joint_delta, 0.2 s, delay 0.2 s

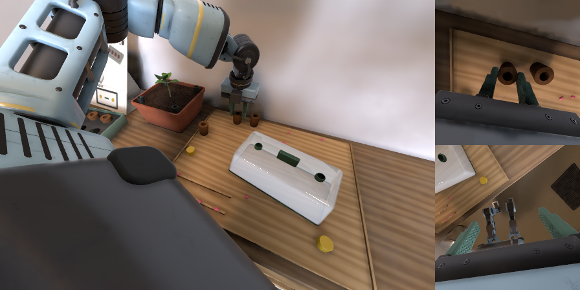R joints 138 32 -59 120 -56 116 -81, 339 -137 271, 0 0 -100, 0 -100 0, 110. L joints -21 138 38 91 -68 63 -125, 582 345 54, 10 4 -99, 38 -93 0, 34. Torso joints 324. Base. Head 46 48. Camera 196 57 403, 47 48 -74, 72 -70 0

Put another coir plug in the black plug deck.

L538500510488526546481496 B500500500
